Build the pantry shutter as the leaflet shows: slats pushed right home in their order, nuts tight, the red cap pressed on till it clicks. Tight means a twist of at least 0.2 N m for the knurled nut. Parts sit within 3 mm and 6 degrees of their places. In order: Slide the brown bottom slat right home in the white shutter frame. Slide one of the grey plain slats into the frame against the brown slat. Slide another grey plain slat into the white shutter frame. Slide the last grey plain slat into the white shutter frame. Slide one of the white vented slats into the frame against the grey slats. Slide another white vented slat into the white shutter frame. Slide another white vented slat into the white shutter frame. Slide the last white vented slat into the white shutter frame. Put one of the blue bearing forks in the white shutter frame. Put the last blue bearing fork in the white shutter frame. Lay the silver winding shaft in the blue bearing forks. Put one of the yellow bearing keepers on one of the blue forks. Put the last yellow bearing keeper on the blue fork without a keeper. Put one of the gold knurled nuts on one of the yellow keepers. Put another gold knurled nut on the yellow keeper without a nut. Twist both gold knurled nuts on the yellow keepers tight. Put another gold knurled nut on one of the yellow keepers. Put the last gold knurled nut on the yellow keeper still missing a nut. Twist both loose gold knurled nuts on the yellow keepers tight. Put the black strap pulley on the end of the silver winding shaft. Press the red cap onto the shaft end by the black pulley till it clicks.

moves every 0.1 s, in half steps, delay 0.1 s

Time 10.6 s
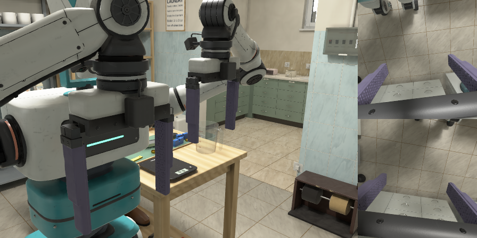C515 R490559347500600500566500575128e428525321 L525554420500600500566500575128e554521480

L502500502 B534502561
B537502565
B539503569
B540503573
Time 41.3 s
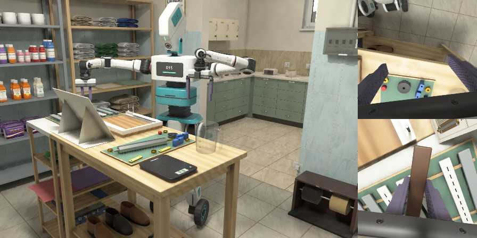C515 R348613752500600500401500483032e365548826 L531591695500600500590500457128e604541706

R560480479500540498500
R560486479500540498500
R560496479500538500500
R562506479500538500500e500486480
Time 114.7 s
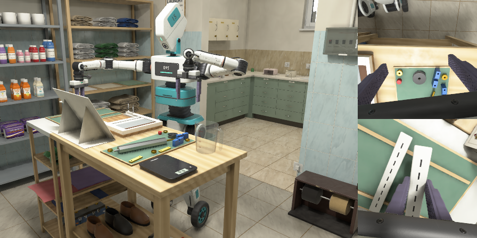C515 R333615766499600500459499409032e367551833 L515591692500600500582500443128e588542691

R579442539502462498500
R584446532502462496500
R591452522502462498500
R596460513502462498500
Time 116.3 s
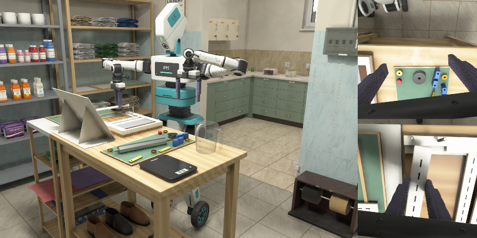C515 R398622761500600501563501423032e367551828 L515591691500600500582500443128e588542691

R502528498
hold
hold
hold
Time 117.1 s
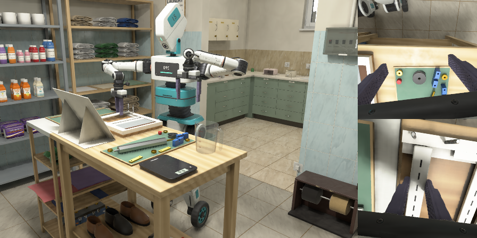C515 R399633760500600500570500429032e367555827 L515591692500600500582500443128e588542691

R511514489e499498478
R520510480
R531504468
R540502461
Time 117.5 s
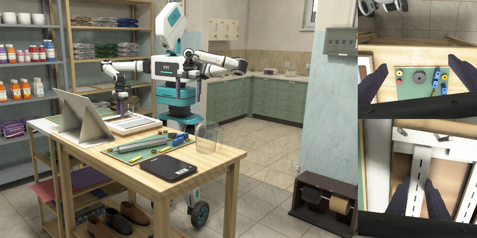C515 R403635756499600500570500429032e366555820 L515591692500600500582500443128e588542691

R545500456
R547500454
R542500459
R534500466
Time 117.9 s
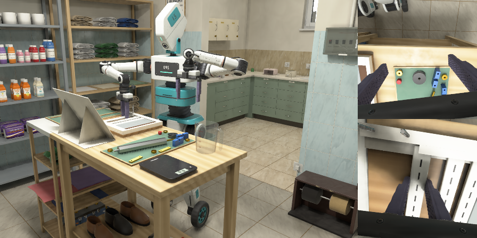C515 R412635747499600500570501429032e368556809 L515591692500600500582500443128e588542691

R523500475
R514500484
R505500495
R498500502500500500514
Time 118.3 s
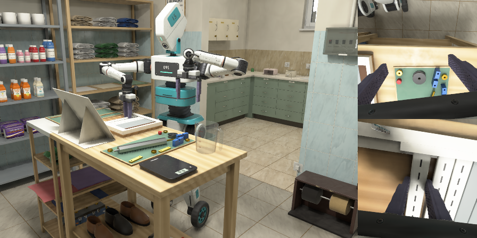C515 R416635743499600500570500429032e369557800 L515591692500600500582500443128e588542691

R495500505500500500506
hold
hold
hold
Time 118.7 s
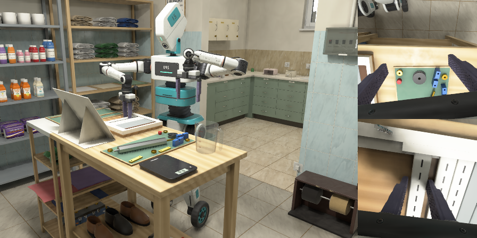C515 R415635743499600500570500429038e369557801 L515591692500600500582500443128e588542691

hold
hold
hold
R500486500
R500470500500502500500
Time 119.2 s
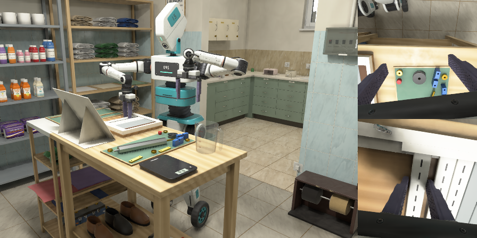C515 R416634743499600500570500429038e369556801 L515591692500600500582500443128e588542691

R492456503500510500500e499474508
R483452508500522500500e496472519
R468456516500530498500e493476539
R452464522500536498505e490486554
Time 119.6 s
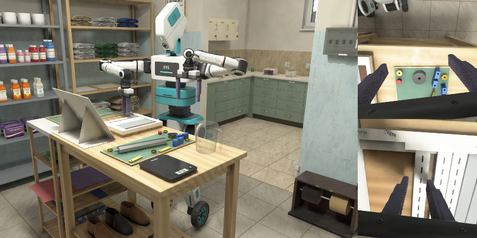C515 R413625744499600500562500421038e369552803 L515591691500600500582500443128e588541691

R443472527500538500500e493490557
R439480529502538500500
R437488530502536500500
R435490528500536500500
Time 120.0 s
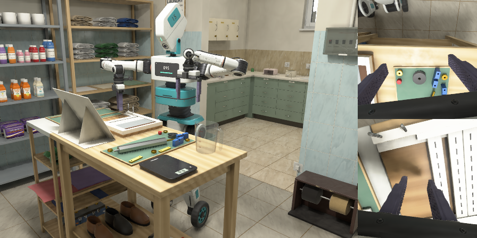C515 R398619751500600500534500406043e367550819 L515591692500600500582500443128e588542691

R435496530500538502500
R435500530502538502500
R435502530502536500500
R435504530500536500500
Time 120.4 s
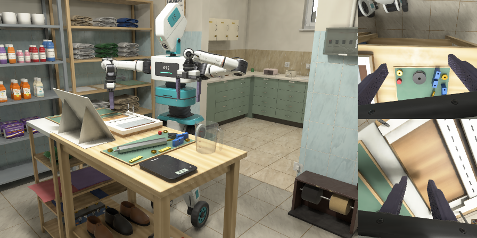C515 R386619757500600500509500400043e367550828 L515591692500600500582500443128e588542691

R437506530500536502500
R437508530500538502500
R435512530500538500500
R435514530500536500500
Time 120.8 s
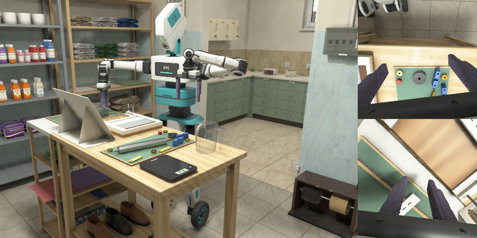C515 R370621764500600500477500403043e369553839 L515591692500600500582500443128e588542691

R437514530500536500500e507498523
R439514527500536502500
R439516527500536502500
R439520529502536500500
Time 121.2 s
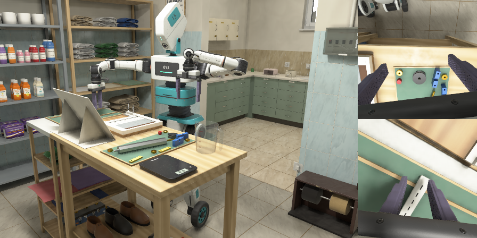C515 R358624769500600500455500411043e370552843 L515591692500600500582500443128e588541691

R443518525500534500500
R448518522500532502500
R460514519500524502500
R471510513500516500500
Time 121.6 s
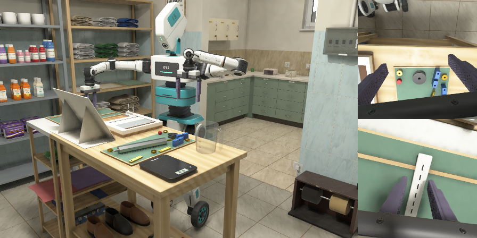C515 R346628775501600501434501425043e370554845 L515591692500600500582500443128e588542691

R485504506500510500500
hold
R500500500
hold
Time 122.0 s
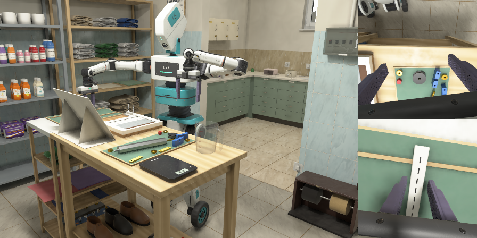C515 R343629776501600501429501429043e370554845 L515591692500600500582500443128e588542691

R500504500
R500520500498498502500
R502536500
R502544502
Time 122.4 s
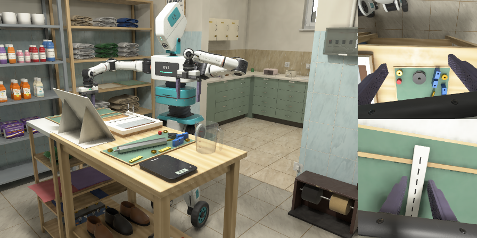C515 R343632776500600500430500428043e370555846 L515591692500600500582500443128e588542691

R500542500
R498526500
hold
hold
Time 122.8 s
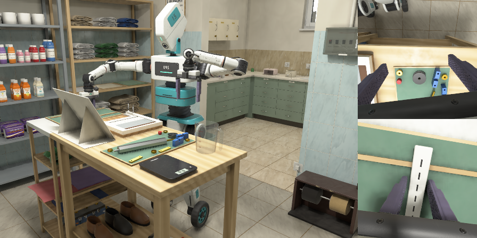C515 R343639776500600500430500428043e370556845 L515591692500600500582500443128e588542691

R500500500500500500482
hold
hold
hold
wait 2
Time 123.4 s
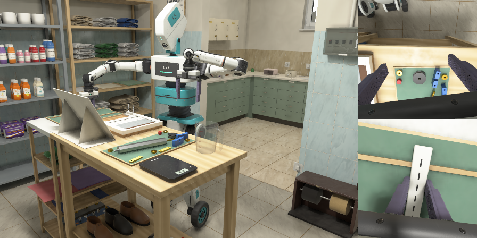C515 R343639776500600500430500428032e370556845 L515591692500600500582500443128e588542691

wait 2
R500484500500500500490
R502470500
R506460497500492500500
R514456496500482500500
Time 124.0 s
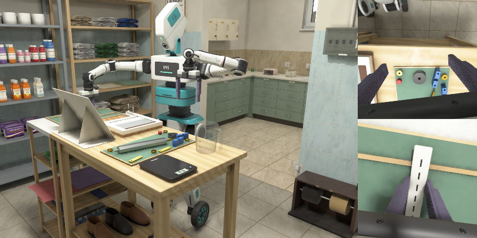C515 R344635776500600500431500428032e370555846 L515591692500600500582500443128e588542691

R523446493500474500500
R533438490500468500500
R541434487502464500500
R547432486502464500500
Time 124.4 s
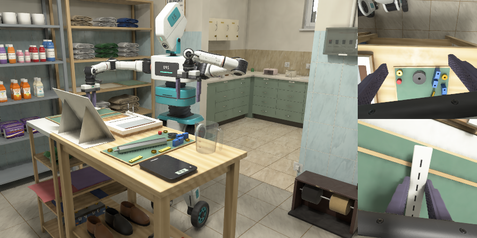C515 R348624775499600499445499417032e371554847 L515591692500600500582500443128e588542691

R553434486502462498500e499480492
R555438486502462498500
R556442483500462500500
R560446483500462500500
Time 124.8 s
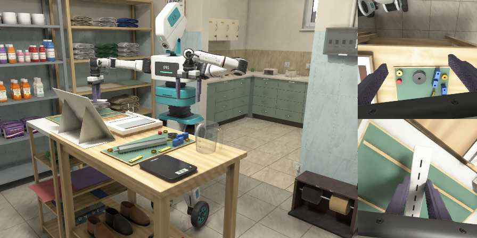C515 R361608771499600500474500403032e370550845 L515591692500600500582500443128e588542691

R564450480502464498500
R568458480502464498500
R574470479500462500500
R576482477500462500500
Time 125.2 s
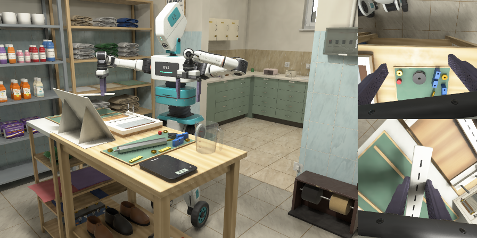C515 R373599768500600500498500400032e369547841 L515591692500600500582500443128e588542691

R576504477502462498500
R572528479500464498500e496494466
R560552483500464498500e495504476
R545564487500462498500e495512478
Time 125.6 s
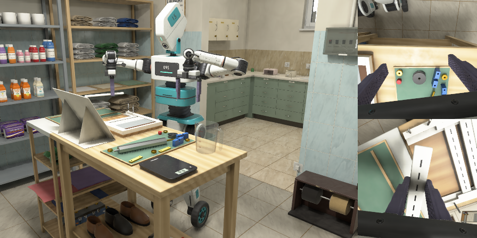C515 R390599763499600501527501404032e368545833 L515591691500600500582500443128e588542691

R533574490500462498500
R523578493500464500500
R514578496498466500500
R508572497498468500500
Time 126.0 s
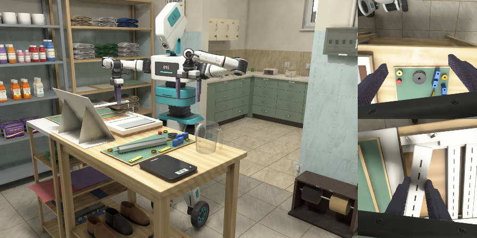C515 R398615761500600501553501415032e367549828 L515591692500600500582500443128e588541691

R504558500500474500500
R502542500500480500500
R500522500
hold
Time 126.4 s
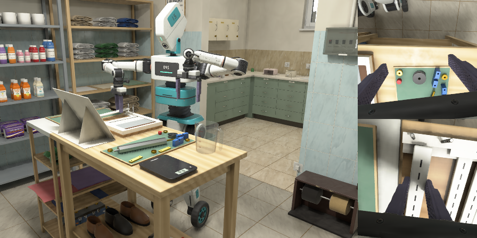C515 R399629760500600501570501429032e367555827 L515591691500600500582500443128e588542691

hold
hold
R500512498498498500500
R500526496
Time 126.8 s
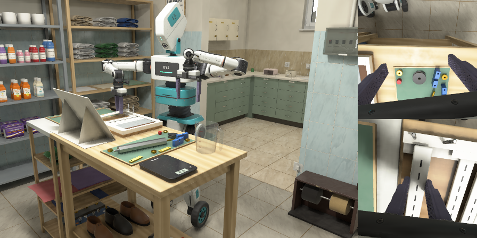C515 R399629760500600500570500429032e367554828 L515591692500600500582500443128e588542691

R500528498
R504520496
R511514491
R520510482
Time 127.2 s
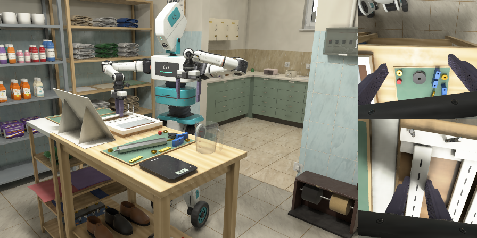C515 R399634759499600499571500429032e367556827 L515591692500600500582500443128e588542691

R529506470e499498454
R536502464e501494441
R538502463
R532502468
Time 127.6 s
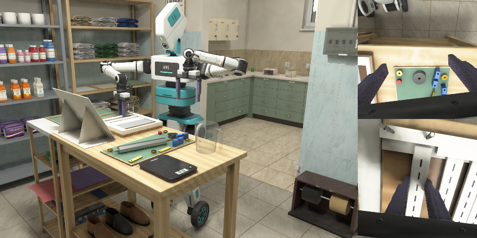C515 R406635753499600500571500429032e367556817 L515591692500600500582500443128e588542691

R523502477
R514502486
hold
R498502502500500500514
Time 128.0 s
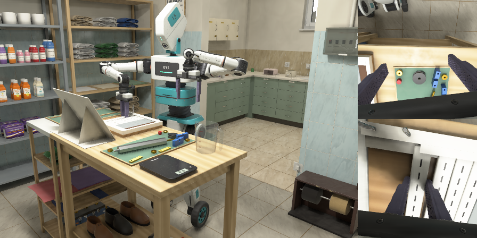C515 R410635748500600500571500429032e367557809 L515591692500600500582500443128e588542691

R496502504500500500506
hold
hold
R502498498
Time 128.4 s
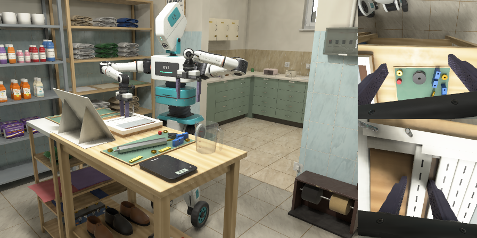C515 R409635749499600500570500429045e367557810 L515591692500600500582500443128e588542691

R502488498
R500478500
R496476502
R491482507
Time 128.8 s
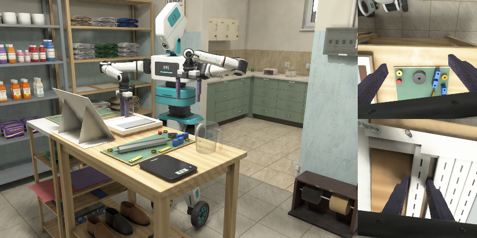C515 R410632749499600500571500429038e367556810 L515591692500600500582500443128e588542691

R480490520
R469496532
R464500536
R466504534
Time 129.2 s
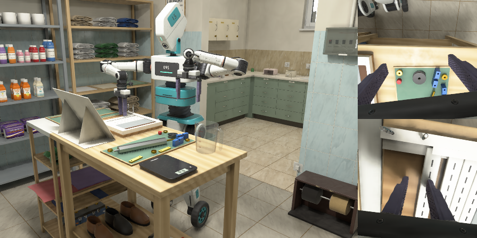C515 R405630754500600499571500429038e367555817 L515591692500600500582500443128e588542691

R477512525
R487518514
R498520502
R504520496
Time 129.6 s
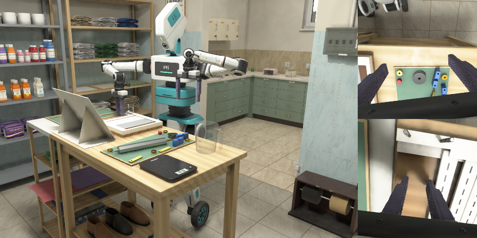C515 R400633758500600500571500429038e367556825 L515591692500600500582500443128e588542691

R511512489
R516504484
R516500484
R513500486
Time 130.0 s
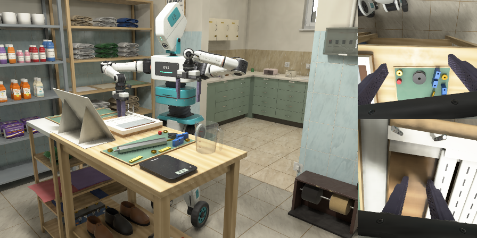C515 R403635756500600500571500429038e367557821 L515591692500600500582500443128e588542691

R503500494
R498500502
R496500504
hold
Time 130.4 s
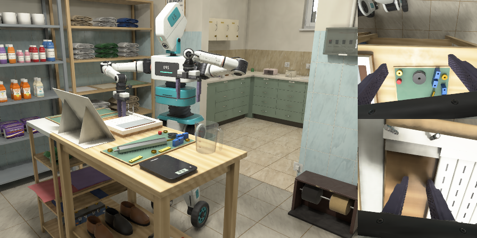C515 R404635755500600500571500429038e367557819 L515591692500600500582500443128e588542691

hold
hold
R500486500 L499506492500494500500
R498472500 L496514484500486500500
R494458503 L495522476500476500500
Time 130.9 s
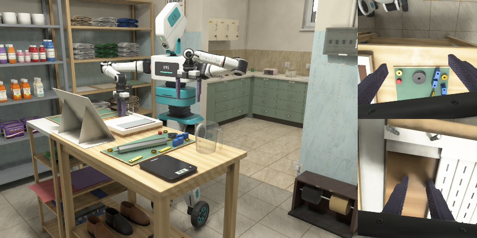C515 R404634755500600500571500429038e367557820 L515591691500600500583500445128e588542690

R487448508e500472518 L495528470500470500460
R473434513 L492534465500466500500
R460426521 L489536461500462500500
R449426526 L491536459498462500500
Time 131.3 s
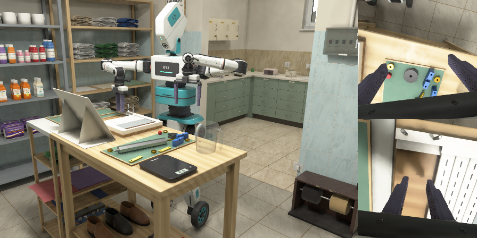C515 R399621757499600499571500429038e367550827 L513598684500600501594500467124e586544689

R443428529 L491536461498462500500
R437434534 L491536461498462500500
R432442536 L491538459498462500500
R432458534 L489536459498462502500
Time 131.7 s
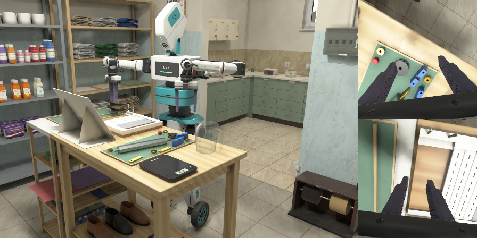C515 R388607763500600499571499429038e368548835 L512605676500600501600500492088e585545688

R437476532 L491536461500462502500
R451490526 L491536461500462500500
R466496518502502502500 L489536459498462500500
R483500508 L491536459498462500500e485500492
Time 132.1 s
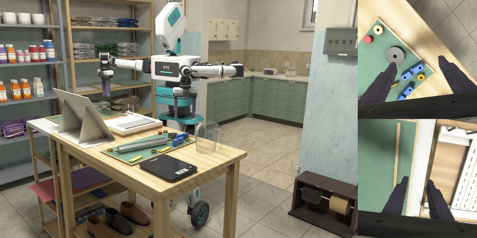C515 R375600770500600499571499429038e370549844 L510614667500600501598500522088e582547686

L491538461500462500500
R500500500 L492534463498464500500
L492530467498468500500
L495522474498474500500
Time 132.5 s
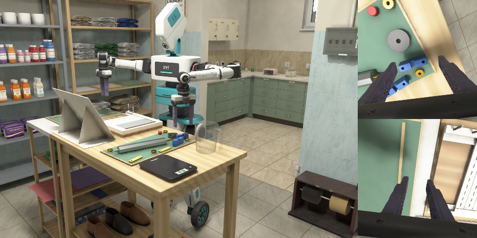C515 R373600771500600500570500429038e370549844 L508622658500600500587500549088e578548684

L496516482500482502500
L497508490
L500502496498498500500
L500500500
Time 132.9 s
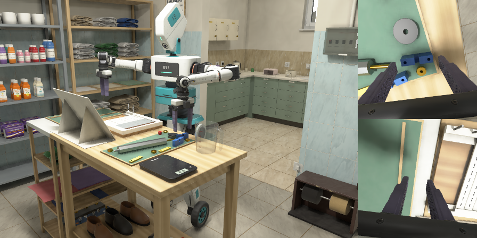C515 R373600771499600500570501429038e370549844 L507625654500600501580500561088e576549682

hold
L500502500
L500512498
L500524498
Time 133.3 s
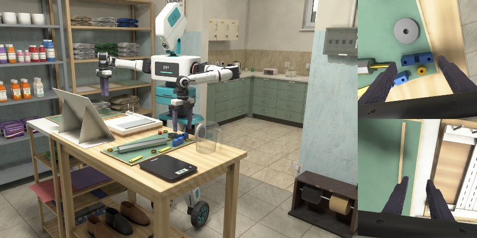C515 R373600771499600500570501429038e370549844 L507626654500600500579500561088e576549682

L500538500
L500546500
L500542500
L500530500
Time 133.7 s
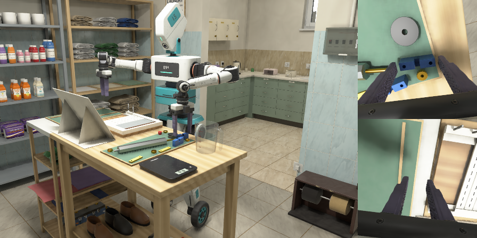C515 R373600771499600500570501429038e370549844 L507633654500600500580500561088e575552682

L500516500
hold
hold
L500500502500500500480
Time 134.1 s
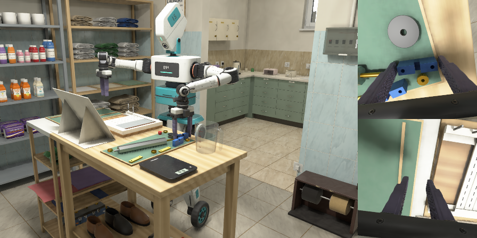C515 R373600771499600500570501429038e370549844 L507637654500600500580500561088e574553682

hold
L500500500
hold
hold
hold
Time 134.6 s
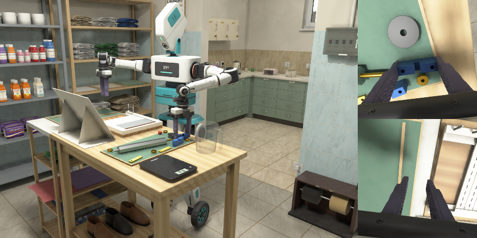C515 R373600771499600500570501429038e370549844 L507637654500600500579500561075e574553682

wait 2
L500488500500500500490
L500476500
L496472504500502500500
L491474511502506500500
